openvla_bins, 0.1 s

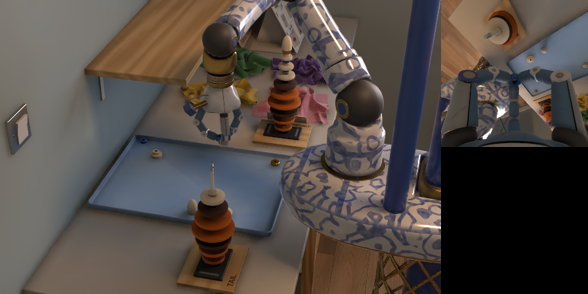R 1 -16 1630, 1 85 53, -20 -52 83, 16, tips 0 -16 132, 14 8 132, -14 7 131. Base. Camera 1184, -1 -84 -54

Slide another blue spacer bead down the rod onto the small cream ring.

125 131 115 128 128 128 2 128 128 128 128 128 128 128 128 128 128 128 128
